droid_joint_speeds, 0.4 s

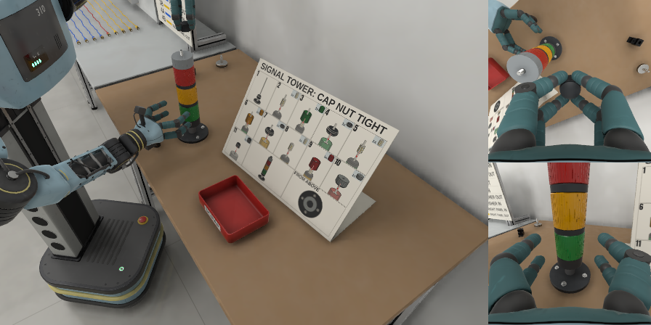R joints 58 42 -109 112 94 33 50, 409 57 111, 48 88 -1, 88 -48 0, 76, tips 18 -46 131, 19 46 131, -19 46 131, -19 -46 131. L joints 123 50 -100 106 -66 99 156, 430 196 324, 0 0 -100, -17 99 0, 4, tips 19 10 131, 19 -10 130, -19 -8 130, -19 9 130. Torso joints 696. Base. Camera 724 -711 691, -10 71 -70, 99 14 0

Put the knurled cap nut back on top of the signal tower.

[0.06, 0.21, -0.10, 0.18, -0.11, 0.03, 0.05, 0.32, 0.000, 0.000, 0.000, 0.000, 0.000, 0.000, 0.000, 0.000, 0.000, 0.000, 0.000, 0.000, -0.09, -0.45, 0.03, -0.18, 0.03, -0.16, 0.22, 1.00, 0.000, 0.000, 0.000, 0.000, 0.000, 0.000, 0.000, 0.000, 0.000, 0.000, 0.000, 0.000, 0.002, 0.000, 0.000, 0.000]
